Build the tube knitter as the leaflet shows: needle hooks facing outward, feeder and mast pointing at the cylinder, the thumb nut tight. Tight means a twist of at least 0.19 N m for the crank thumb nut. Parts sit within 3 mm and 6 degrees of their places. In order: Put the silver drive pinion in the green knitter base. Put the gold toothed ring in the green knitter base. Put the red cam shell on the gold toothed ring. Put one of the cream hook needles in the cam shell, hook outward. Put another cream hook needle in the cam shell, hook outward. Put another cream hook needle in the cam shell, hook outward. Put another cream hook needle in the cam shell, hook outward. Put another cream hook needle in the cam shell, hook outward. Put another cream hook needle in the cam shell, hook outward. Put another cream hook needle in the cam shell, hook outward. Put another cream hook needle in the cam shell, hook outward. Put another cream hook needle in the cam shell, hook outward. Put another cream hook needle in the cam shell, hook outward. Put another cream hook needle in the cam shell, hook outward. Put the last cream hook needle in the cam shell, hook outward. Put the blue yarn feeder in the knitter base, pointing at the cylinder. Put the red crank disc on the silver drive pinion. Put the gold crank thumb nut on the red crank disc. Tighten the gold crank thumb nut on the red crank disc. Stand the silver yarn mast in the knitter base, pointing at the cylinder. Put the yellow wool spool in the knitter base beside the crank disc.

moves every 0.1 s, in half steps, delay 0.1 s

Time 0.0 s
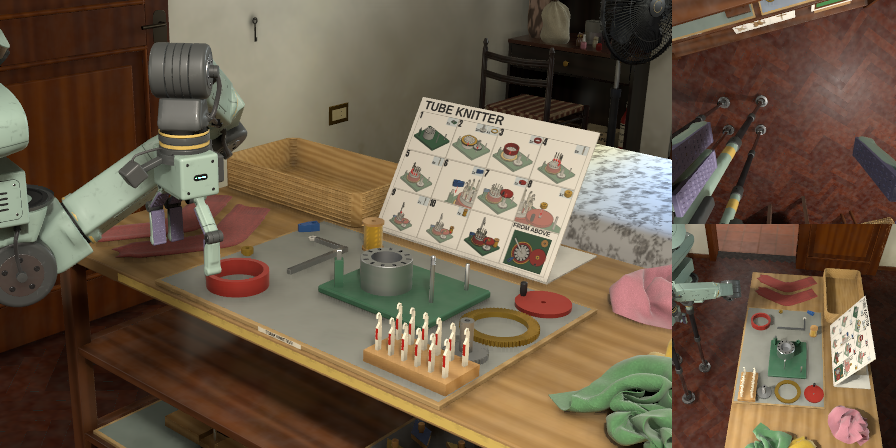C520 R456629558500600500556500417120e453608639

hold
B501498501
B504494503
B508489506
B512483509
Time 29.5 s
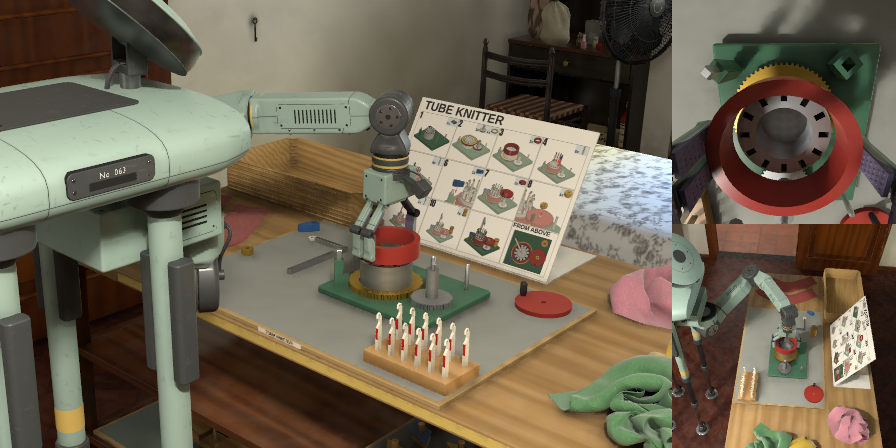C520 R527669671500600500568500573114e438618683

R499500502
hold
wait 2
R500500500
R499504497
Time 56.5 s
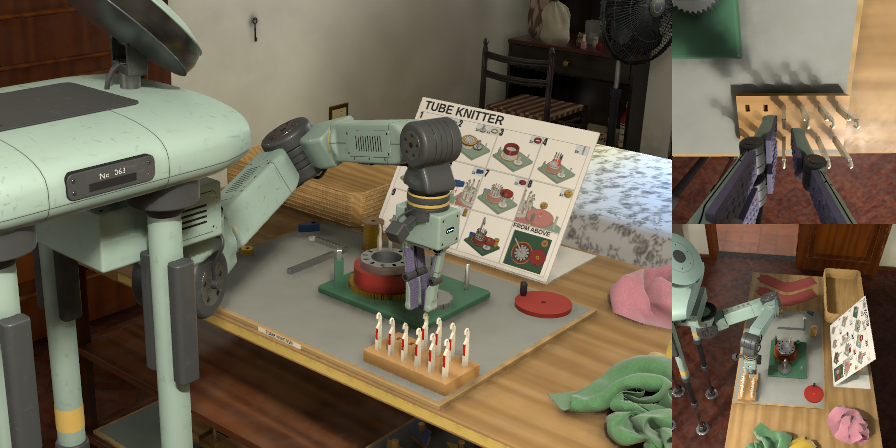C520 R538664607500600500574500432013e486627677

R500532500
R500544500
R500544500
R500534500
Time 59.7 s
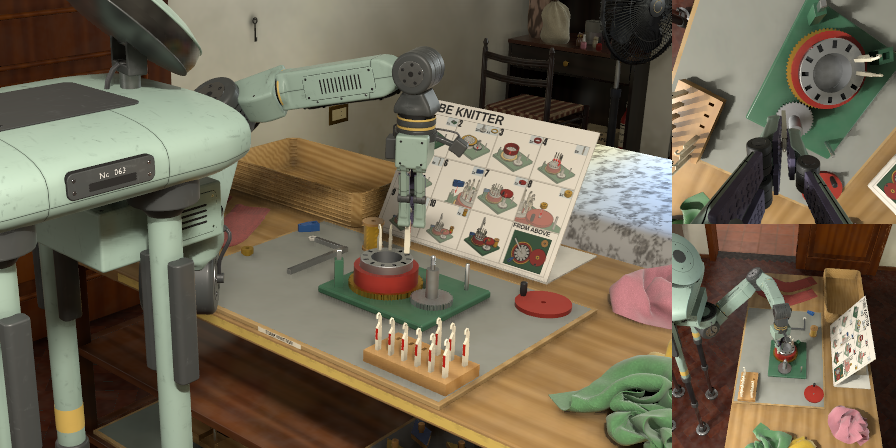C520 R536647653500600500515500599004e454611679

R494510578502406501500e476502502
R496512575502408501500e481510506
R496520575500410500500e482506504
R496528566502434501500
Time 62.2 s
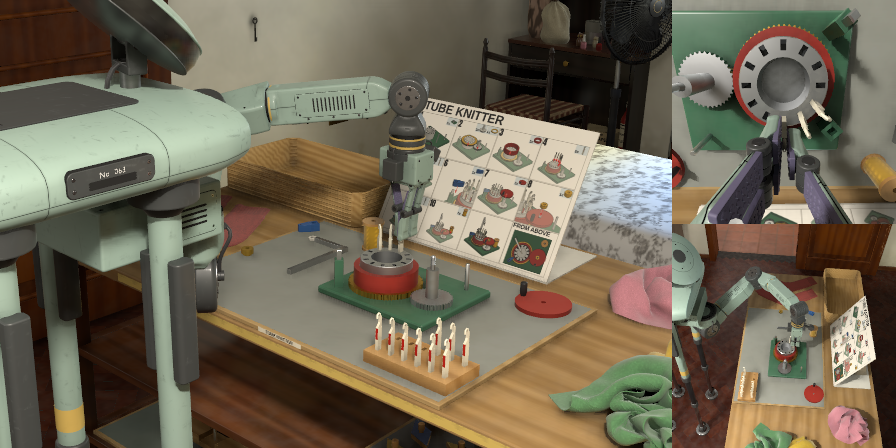C520 R534664679500600500427500568004e445617683

R500508500500500500503
hold
hold
hold
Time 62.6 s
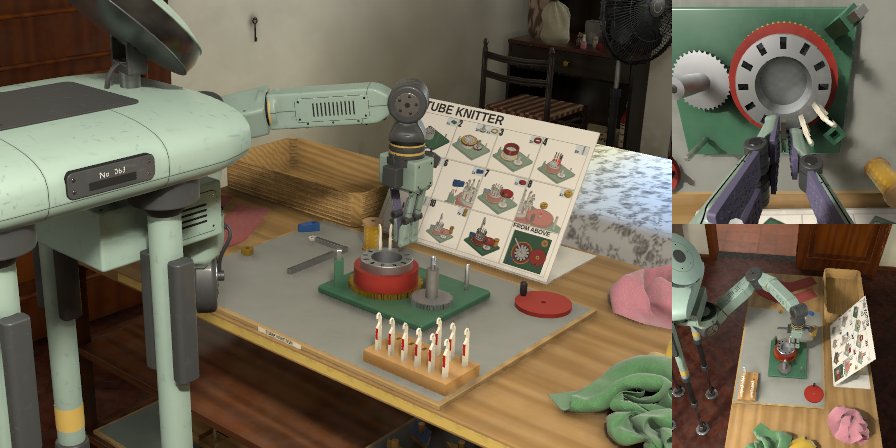C520 R534666679500600500427500568008e445618683

hold
hold
R500472500
R500444500
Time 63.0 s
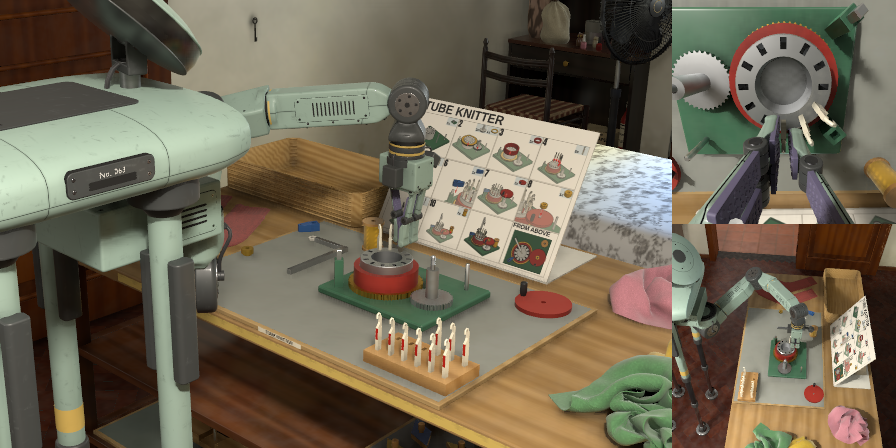C520 R534666679500600500427500568008e445618683

R499424497500502500500
R501418492500512500505
R504424476500542500500
R507434456499572502500
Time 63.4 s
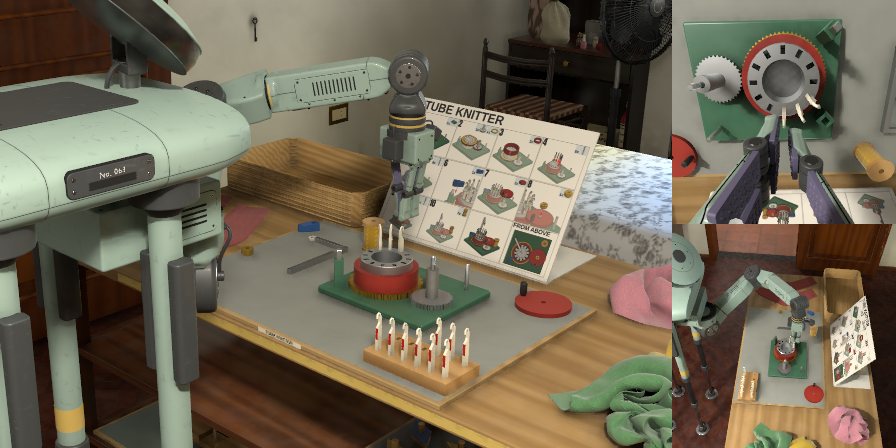C520 R534651679500600500429500571010e446612680

R507448437499588502500
R509462425500590500500
R509476417500590500500
R509486417500588500500
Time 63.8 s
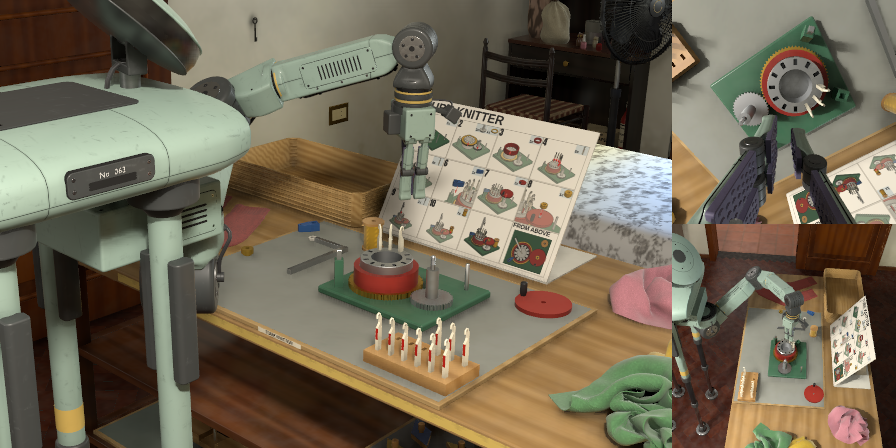C520 R536639666500600500482500598013e452611679

R510494415499590502500
R511500413499590502500
R510508415499588502500
R511512413498590499500e543504491
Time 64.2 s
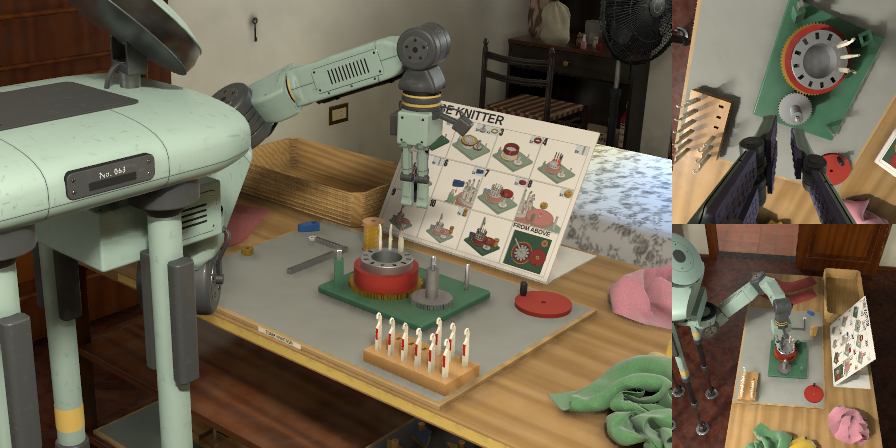C520 R537637648500600501546499589013e462614680

R509516417498588499500e544506490
R510518415498590499500e558518490
R511526417499590502500e553512488
R511532419499590502500e549506485
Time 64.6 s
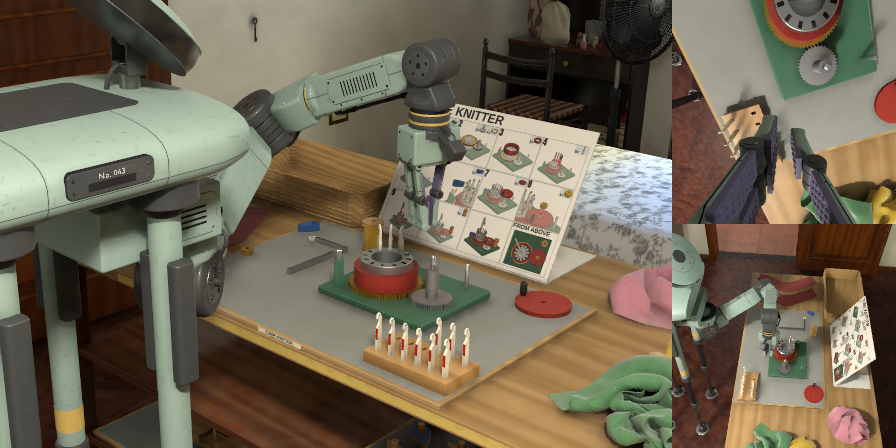C520 R539640629500600500591499541013e473617678

R507538422498590499500e553520486
R508544427498590499500e545514486
R508554433500590500500e545520486
R507558441500586500500e548534489
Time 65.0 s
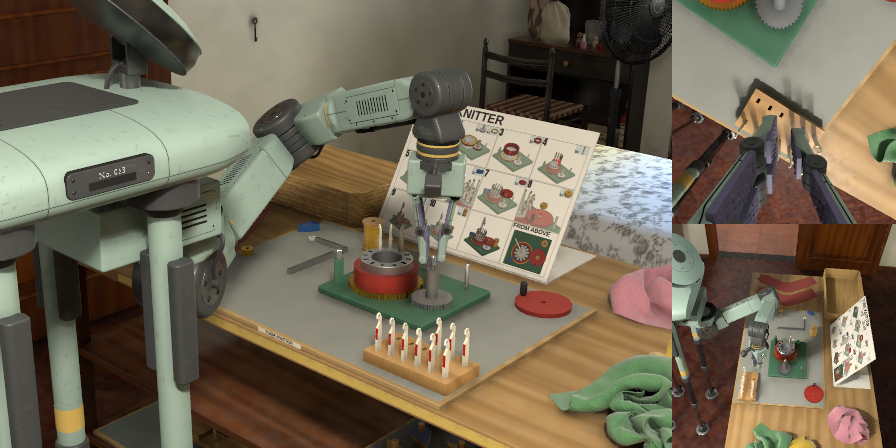C520 R541649612500600500597500476013e484619674

R504566457497562501500e527524496
R503566473498536499500e509510499
R501544485498516499500e501508503
hold
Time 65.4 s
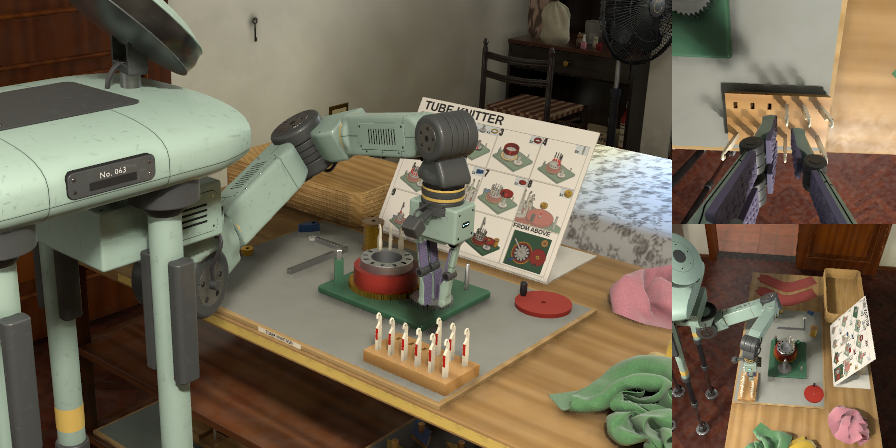C520 R542662603500600500575501434013e490623673

hold
hold
hold
R499508502
